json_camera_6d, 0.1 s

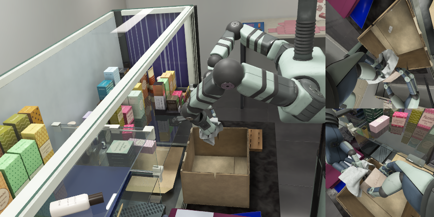R 201 57 1450, 40 87 -28, -85 47 25, 49, tips 13 8 104, 18 70 105, 4 70 105, -10 70 102. L 187 70 1401, 21 -14 97, -58 -81 1, 0, tips 7 -40 102, 18 -38 104, 3 -47 109, -10 -38 103. Base. Camera 1093, -11 -88 -46
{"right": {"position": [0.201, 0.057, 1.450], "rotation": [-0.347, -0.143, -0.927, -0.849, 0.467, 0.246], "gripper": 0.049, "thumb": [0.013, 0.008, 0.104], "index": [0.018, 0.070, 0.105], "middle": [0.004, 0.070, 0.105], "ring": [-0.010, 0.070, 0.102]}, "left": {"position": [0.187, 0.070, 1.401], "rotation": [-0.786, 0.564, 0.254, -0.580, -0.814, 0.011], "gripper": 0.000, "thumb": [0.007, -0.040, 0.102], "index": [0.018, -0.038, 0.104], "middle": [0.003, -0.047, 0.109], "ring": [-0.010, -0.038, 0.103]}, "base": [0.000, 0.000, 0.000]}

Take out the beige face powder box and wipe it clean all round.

{"right": {"position": [0.201, 0.057, 1.450], "rotation": [-0.347, -0.144, -0.927, -0.849, 0.468, 0.246], "gripper": 0.034, "thumb": [0.015, 0.041, 0.096], "index": [0.017, 0.049, 0.102], "middle": [0.004, 0.058, 0.103], "ring": [-0.010, 0.065, 0.102]}, "left": {"position": [0.188, 0.070, 1.401], "rotation": [-0.786, 0.563, 0.253, -0.580, -0.815, 0.011], "gripper": 0.000, "thumb": [0.016, -0.064, 0.089], "index": [0.015, -0.024, 0.096], "middle": [0.004, -0.029, 0.099], "ring": [-0.010, -0.038, 0.102]}, "base": [0.000, 0.000, 0.000]}
